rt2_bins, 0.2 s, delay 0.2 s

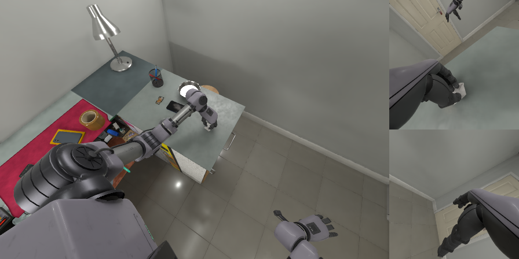R 535 -364 217, 26 -48 -84, 89 -21 40, 96, tips 15 -12 123, 26 105 124, 5 106 125, -16 106 122, -40 102 103. L 513 302 216, 1 -1 -100, -36 93 -1, 11, tips 15 -34 124, 22 -60 125, 5 -60 125, -11 -40 66, -27 -38 60. Base. Camera 199 48 967, 28 34 -90, 78 -63 0

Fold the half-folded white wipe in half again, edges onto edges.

0 128 128 128 128 128 128 0 128 128 128 128 128 128 128 128 128 128 128 128 128 128 128 128 128 128 128 128 128 255 129 118 124 127 133 126 128 133 126 128 128 127 128 129 127 128 128 128
